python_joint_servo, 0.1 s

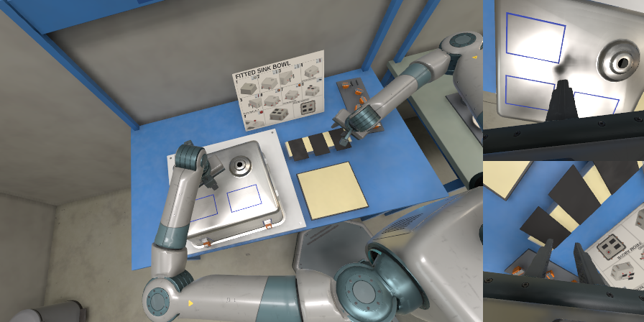R joints 84 36 -106 129 54 -92 -10, 524 -179 97, 35 -18 -92, 90 33 28, 44. L joints 72 65 -63 111 86 -102 49, 539 413 222, 0 0 -100, 9 -100 0, 0. Torso joints 815. Base. Camera 221 351 1018, 40 -9 -91, -49 -86 -13
right.servo_j([1.461, 0.621, -1.844, 2.259, 0.943, -1.600, -0.172])
right.gripper.move(0.044)
left.servo_j([1.257, 1.132, -1.096, 1.932, 1.505, -1.788, 0.850])
left.gripper.move(0.000)
torso.move(0.815)
base.move(0.000, 0.000, 0.000)

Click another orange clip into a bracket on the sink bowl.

right.servo_j([1.499, 0.664, -2.020, 2.250, 0.759, -1.661, -0.383])
left.servo_j([1.258, 1.128, -1.096, 1.926, 1.511, -1.792, 0.846])
